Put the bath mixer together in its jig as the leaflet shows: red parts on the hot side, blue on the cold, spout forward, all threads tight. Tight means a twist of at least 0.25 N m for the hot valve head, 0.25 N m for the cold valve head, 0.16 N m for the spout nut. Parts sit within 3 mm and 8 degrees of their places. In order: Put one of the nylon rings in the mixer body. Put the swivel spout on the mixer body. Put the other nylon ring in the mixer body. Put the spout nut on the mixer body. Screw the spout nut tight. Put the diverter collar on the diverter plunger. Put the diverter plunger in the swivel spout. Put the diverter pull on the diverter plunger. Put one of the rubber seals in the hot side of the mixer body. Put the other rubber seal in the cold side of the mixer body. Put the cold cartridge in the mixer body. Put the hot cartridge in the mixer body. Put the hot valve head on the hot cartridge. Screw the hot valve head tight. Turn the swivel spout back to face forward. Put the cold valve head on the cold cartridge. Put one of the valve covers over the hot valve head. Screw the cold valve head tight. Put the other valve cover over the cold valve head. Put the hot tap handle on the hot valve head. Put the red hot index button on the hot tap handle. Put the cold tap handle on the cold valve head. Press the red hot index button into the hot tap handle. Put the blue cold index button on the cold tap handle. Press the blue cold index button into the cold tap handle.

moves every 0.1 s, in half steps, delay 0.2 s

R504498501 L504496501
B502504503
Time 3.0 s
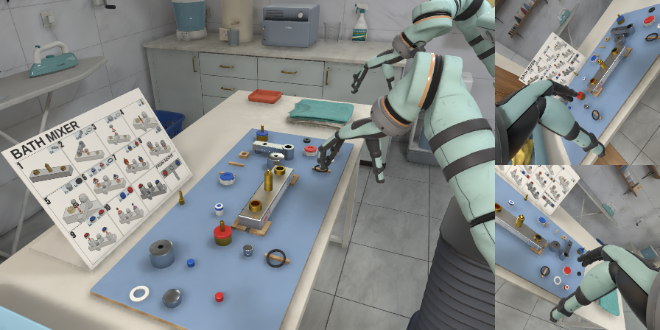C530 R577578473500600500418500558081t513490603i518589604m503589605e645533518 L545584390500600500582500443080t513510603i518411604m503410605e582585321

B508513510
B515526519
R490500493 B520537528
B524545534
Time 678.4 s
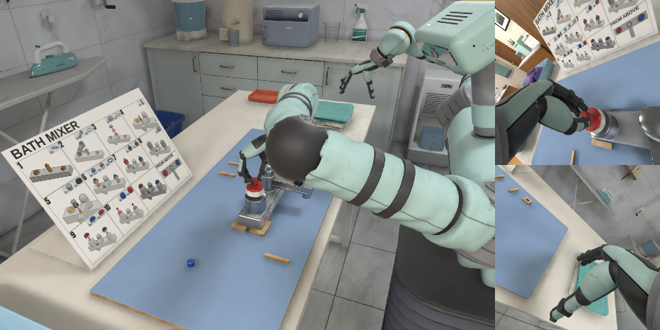C530 R585599536500600500418500557081t513490603i520589604m506590605e675581524 L501613433500600499596500529009t513473604i521452606m506451605e517560364

L501502496
L501500496
hold
hold
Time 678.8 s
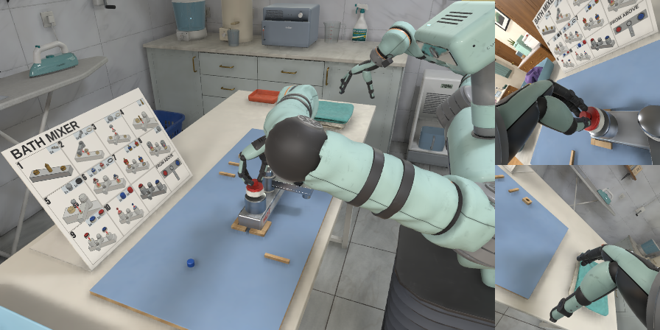C530 R585599536500600500418500557081t513490603i520589604m506590605e675581524 L501614433500600499596500529009t513473604i521452606m506451605e516560364

L501500496
hold
L501500498
L501502498
hold
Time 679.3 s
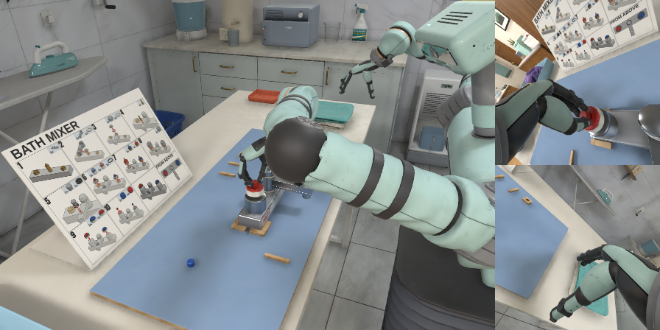C530 R585599536500600500418500557081t513490603i520589604m506590605e675581524 L501614432500600499596500529009t513473604i521452606m506451605e516560364

hold
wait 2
L503500497
hold
L501500498
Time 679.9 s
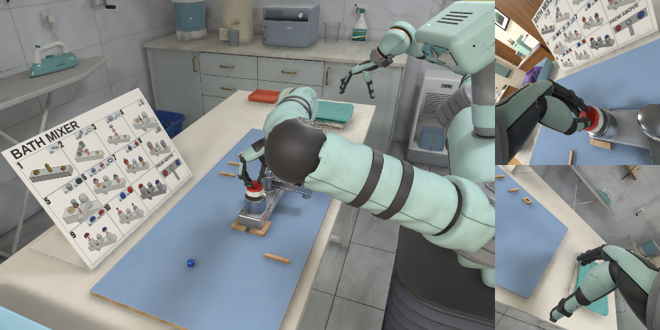C530 R585599536500600500418500557081t513490603i520589604m506590605e675581524 L501615432500600499596500529009t513473604i521452606m506451605e516561364

hold
hold
hold
hold
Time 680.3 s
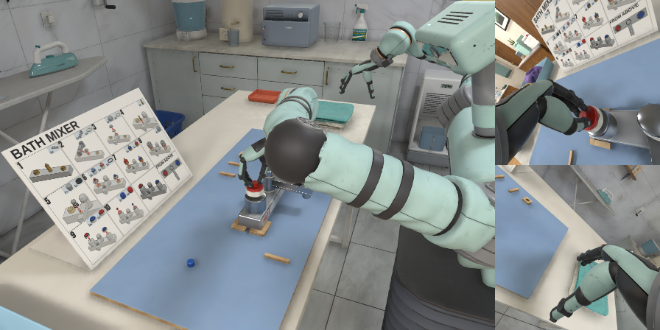C530 R585599536500600500418500557081t513490603i520589604m506590605e675581524 L501615432500600499596500529009t513473604i521452605m506451605e516561364

L501502498t501492498i499503499
hold
hold
Lt501494498m500502499
Lt500498500i500501500m500501500
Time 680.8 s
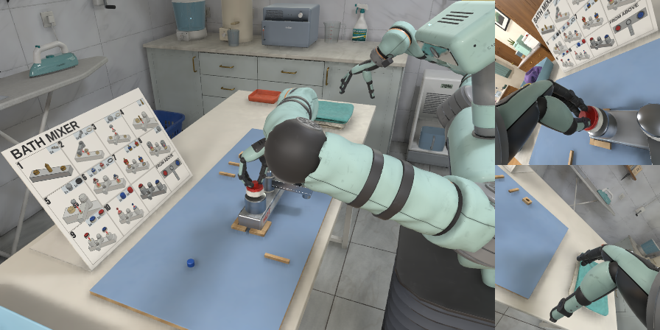C530 R585599536500600500418500557081t513490603i520589604m506590605e675581524 L501615432500600500596500529009t513473604i520452605m506451605e516561364

Lt500501500i500499500m500499500
Lt500501500i500499500m500499500
Lt500502500i500497500m500498500
L503498497t500503500i500497500m500497500
L503492497t500505500i500494500m500495500
